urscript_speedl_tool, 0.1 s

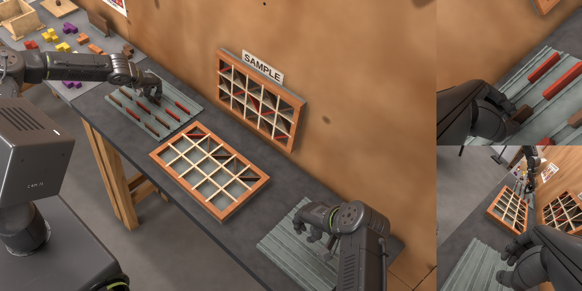R 198 865 452, 0 100 0, -57 0 82, 14, tips 13 26 104, 20 53 105, 5 53 105, -9 33 55, -17 33 50. L -201 971 982, 0 100 0, -69 0 -72, 3, tips 12 -32 104, 20 -46 106, 5 -48 106, -8 -34 53, -18 -33 49. Base. Camera 995, 0 78 63, 100 0 0

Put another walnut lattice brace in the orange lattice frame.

speedl(in_tool([0.000, 0.000, 0.000, 0.00, 0.00, 0.00]), a=5) # right
rq_move(210) # right
set_thumb([0.000, 0.000, 0.000]) # right
set_index([0.000, 0.000, 0.000]) # right
set_middle([0.000, 0.000, 0.000]) # right
set_ring([0.000, 0.000, 0.000]) # right
set_little([0.000, 0.000, 0.000]) # right
speedl(in_tool([0.049, 0.010, -0.105, -0.02, 0.00, 0.09]), a=5) # left
rq_move(255) # left
set_thumb([0.000, 0.000, 0.000]) # left
set_index([0.000, 0.000, 0.000]) # left
set_middle([0.000, 0.000, 0.000]) # left
set_ring([0.000, 0.000, -0.013]) # left
set_little([0.001, 0.000, -0.015]) # left
set_base([0.000, 0.000, 0.00])
